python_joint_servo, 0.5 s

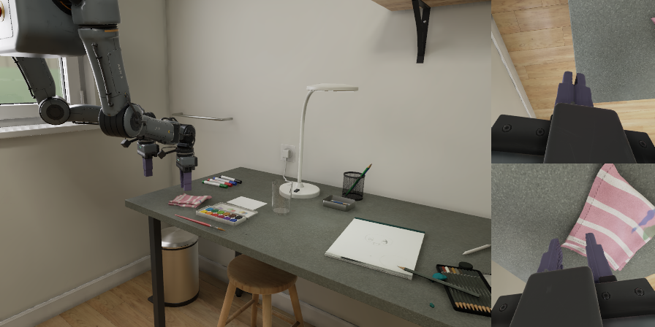R joints 9 -6 -22 71 16 -81 32, 452 -85 795, 0 -1 -100, -43 -90 1, 34. L joints 11 2 -22 79 -74 -84 78, 390 70 833, 0 0 -100, -29 -96 0, 5. Torso joints 574. Base. Camera -415 -1075 1199, 76 61 -23, 63 -78 1
right.servo_j([0.160, -0.102, -0.383, 1.233, 0.281, -1.416, 0.561])
right.gripper.move(0.034)
left.servo_j([0.192, 0.036, -0.389, 1.377, -1.289, -1.464, 1.369])
left.gripper.move(0.005)
torso.move(0.574)
base.move(0.000, 0.000, 0.000)

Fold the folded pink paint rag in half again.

right.servo_j([0.173, -0.131, -0.373, 1.135, 0.287, -1.337, 0.597])
left.servo_j([0.191, 0.034, -0.385, 1.378, -1.293, -1.468, 1.370])
left.gripper.move(0.007)
